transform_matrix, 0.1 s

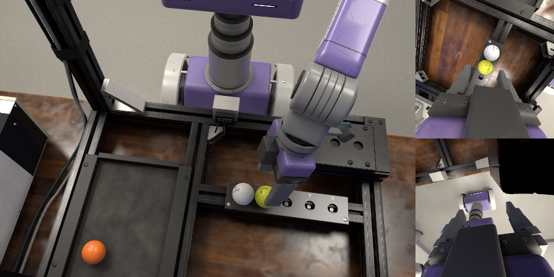R 392 -175 267, 0 0 -100, 0 -100 0, 94. L 663 127 85, 23 -16 -96, -96 -22 -19, 62. Camera 896 55 701, -45 -7 -89, -14 99 -1
right matrix: 1.000 -0.001 0.000 0.392 -0.001 -1.000 0.000 -0.175 0.000 0.000 -1.000 0.267; gripper: 0.094
left matrix: 0.175 -0.958 0.230 0.663 -0.963 -0.215 -0.165 0.127 0.207 -0.192 -0.959 0.085; gripper: 0.062

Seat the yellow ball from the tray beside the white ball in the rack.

left matrix: 0.175 -0.958 0.227 0.650 -0.963 -0.215 -0.165 0.127 0.207 -0.190 -0.960 0.127
